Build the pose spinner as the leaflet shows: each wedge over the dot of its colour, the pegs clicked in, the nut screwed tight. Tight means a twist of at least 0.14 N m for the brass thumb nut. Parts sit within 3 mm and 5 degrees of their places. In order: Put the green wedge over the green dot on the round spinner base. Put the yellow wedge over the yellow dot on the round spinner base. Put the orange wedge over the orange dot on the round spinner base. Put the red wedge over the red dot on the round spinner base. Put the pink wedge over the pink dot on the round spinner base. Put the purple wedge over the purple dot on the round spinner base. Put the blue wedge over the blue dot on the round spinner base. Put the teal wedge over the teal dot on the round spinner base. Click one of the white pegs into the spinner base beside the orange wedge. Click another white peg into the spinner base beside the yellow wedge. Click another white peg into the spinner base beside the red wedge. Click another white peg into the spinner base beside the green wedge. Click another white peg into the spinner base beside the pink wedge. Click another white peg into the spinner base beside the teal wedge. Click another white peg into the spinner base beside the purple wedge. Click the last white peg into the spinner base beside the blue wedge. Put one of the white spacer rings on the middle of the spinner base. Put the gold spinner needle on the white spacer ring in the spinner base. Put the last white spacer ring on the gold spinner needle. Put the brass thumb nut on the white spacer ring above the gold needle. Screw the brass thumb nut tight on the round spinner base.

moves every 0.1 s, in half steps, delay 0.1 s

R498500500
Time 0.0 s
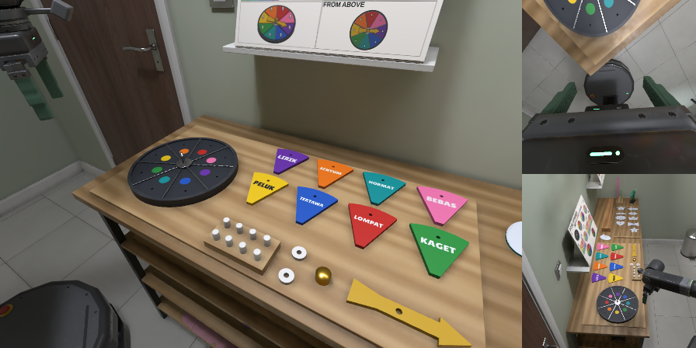C538 R396545372500600500542500409110e314450347

B501499500
B504495500
B509489500
B514483500
B518478500
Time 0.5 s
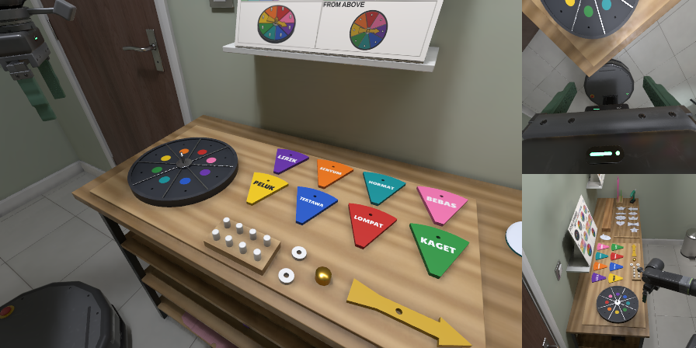C538 R399545371500600500542499409110e317450346

B522473500
B526468500
B530463500
B533459500
B536455500
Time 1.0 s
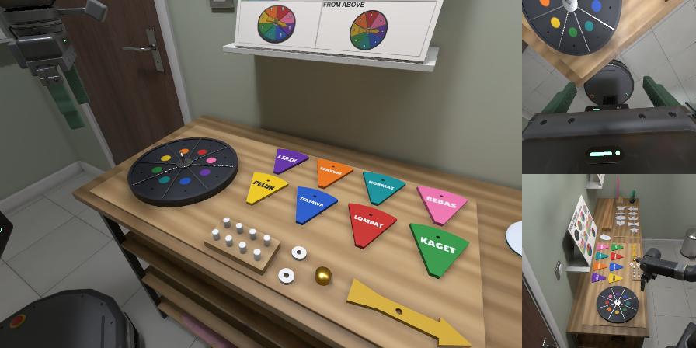C538 R418545361500600500542500409110e334450337

B539452500
B542449500
B544447500
B545445500
B546443500
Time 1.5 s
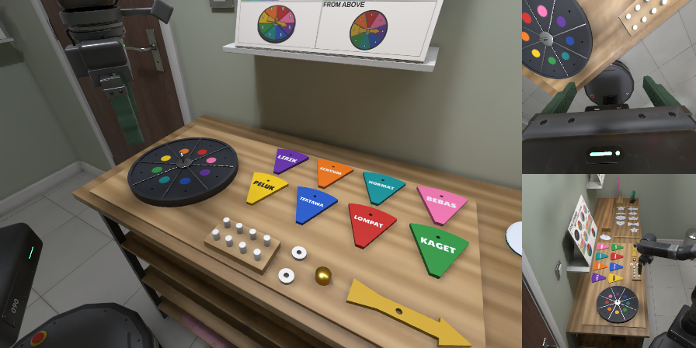C538 R449545346500600500542500409110e364450323

B546442499
B547442499
B547443500
R500498500 B546444500
B545445500
